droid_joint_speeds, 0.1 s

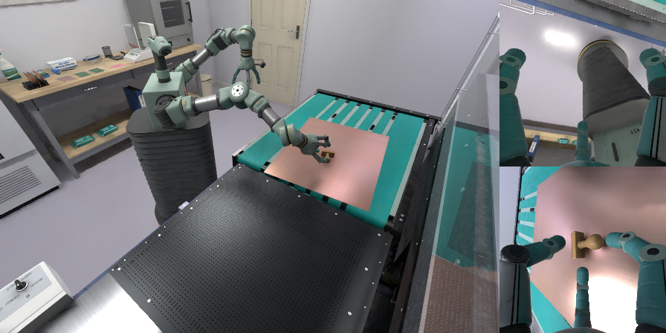R joints 109 9 124 62 93 77 -121, 734 -465 84, 79 21 -57, -55 -15 -82, 56, tips 0 -33 147, 36 21 147, -29 16 147. L joints 126 8 -93 78 -98 122 -60, 453 -14 236, 0 0 -100, 0 -100 0, 142, tips 0 82 147, 71 -41 147, -71 -41 147. Torso joints 279. Camera 291 -1271 717, 10 76 -64, 99 -14 -1

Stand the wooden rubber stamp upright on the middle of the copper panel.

[-0.11, 0.01, -0.02, -0.19, -0.04, -0.05, 0.22, 0.66, 0.000, -0.010, 0.000, 0.032, 0.024, 0.000, -0.010, 0.000, 0.000, 0.00, 0.00, 0.00, 0.00, 0.00, 0.00, 0.00, 0.00, 0.000, 0.000, 0.000, 0.000, 0.000, 0.000, 0.000, 0.000, 0.000, 0.000]
